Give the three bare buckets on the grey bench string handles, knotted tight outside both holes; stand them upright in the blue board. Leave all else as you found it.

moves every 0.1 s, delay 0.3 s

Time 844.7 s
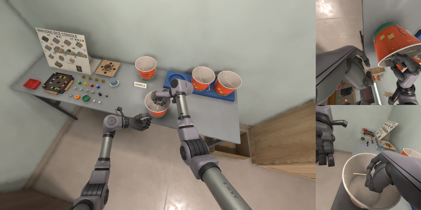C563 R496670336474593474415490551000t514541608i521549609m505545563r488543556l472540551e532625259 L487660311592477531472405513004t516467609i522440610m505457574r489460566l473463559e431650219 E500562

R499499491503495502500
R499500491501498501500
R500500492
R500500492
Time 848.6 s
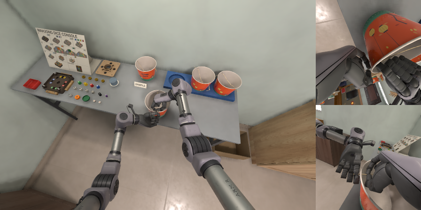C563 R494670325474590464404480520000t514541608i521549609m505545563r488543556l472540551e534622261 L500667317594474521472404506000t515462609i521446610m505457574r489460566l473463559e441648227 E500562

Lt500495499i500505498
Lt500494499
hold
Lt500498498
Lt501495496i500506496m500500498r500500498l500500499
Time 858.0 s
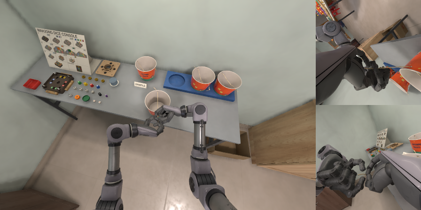C563 R495648299430544444434488574000t515542609i521549610m505544564r488542557l472539552e542647229 L499641298562515577431463563004t516467609i522440610m505457574r489460566l473462559e447652205 E500562

R504499501494509496500 L479503496527511509500
R504499501494510496500 L480505501533513511500
R505500502494509496500 L482506503537515513500
R504500501495505497500 L486508505539515516500
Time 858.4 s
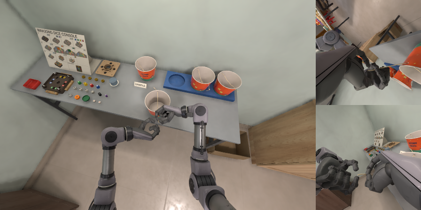C563 R495648300428544447438492578000t515542609i521549610m505544564r488542557l472539552e542647228 L493641295567505574439448560004t516467609i522440610m505457574r489460566l473462559e441653203 E500562

R503499501498501498500 L491510507539514518500
R504499502500498498500 L496510508538513519500
R504499502501496499500 L499510508537513519500
R503499502501495499500 L499510509538513520500
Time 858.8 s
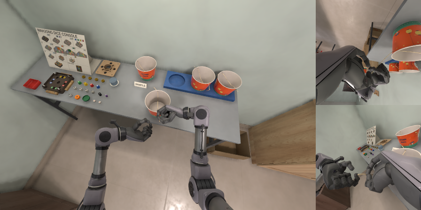C562 R499651307426544450445501583000t515542609i521549610m505544564r488542557l472539552e545651233 L489647303584484552467409525004t516467609i522440610m505457574r489460566l473462559e432655208 E500562

R502500501501495499500 L499509509538513520500
R502499501501496499500 L501508510536514521500
R503499501501496499500 L504506513534516522500
R503499501502496499500 L506505517533518524500
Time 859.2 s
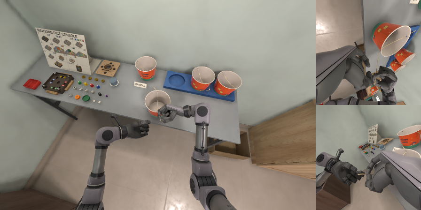C563 R499647301429546447441501580000t515542609i521549610m505544564r488542557l472539552e543647229 L487648299596489525495403475004t516467609i522440610m505457574r489460566l473462559e428652203 E500562

R502500502502496500500 L508504519530519525500
R502500501501496500500 L509503519530520527500
R502499501501497499500 L511502519530520527500
R503499501501497499500 L511503518529520527500
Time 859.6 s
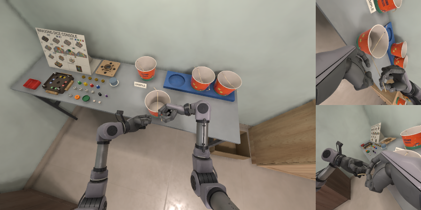C563 R500647301432548444436500577000t515542609i521549610m505544564r488542557l472539552e544646232 L489652304599516500512427432004t516467609i522440610m505457574r489460566l473462559e432652211 E500562

R502500501501497500500 L511503517527519526500
R502500501500497500500 L509503514522515521500
L506502509516511514500
R500500500500499500500 L503501504509506508500
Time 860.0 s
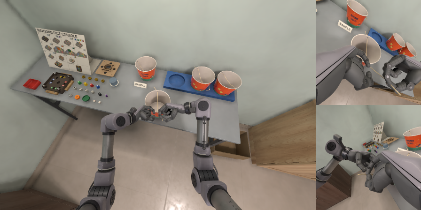C563 R501647302435549442433500574000t515542609i521549610m505544564r488542557l472539552e545645233 L493654311586550489510462408004t516467609i522440610m505457574r489460566l473462559e438651218 E500562

hold
L500500501501501501500
hold
L500500500
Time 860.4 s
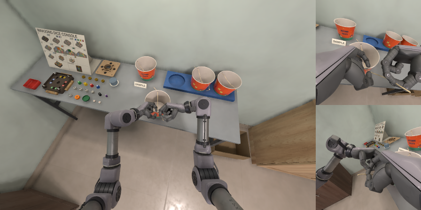C563 R501647302437549440431500573000t515542609i521549610m505544564r488542557l472539552e545644235 L494656314573568490502483401004t516467609i522440610m505457574r489460566l473462559e444650221 E500562

L502502499501501502500t500501500i500499500
L505505499503502505500
L508509499504503506500
L511512498503504506500
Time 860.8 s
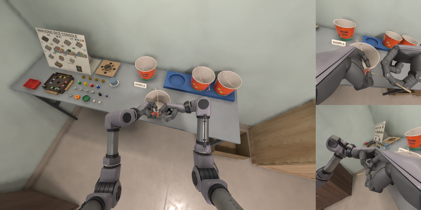C563 R501647302437549440431500573000t515542609i521549610m505544564r488542557l472539552e545644235 L495656314572569489501484401004t516467609i522440610m505457574r489460566l473462559e444650222 E500562

L510512498502503504500
L508508499
L504505499
hold
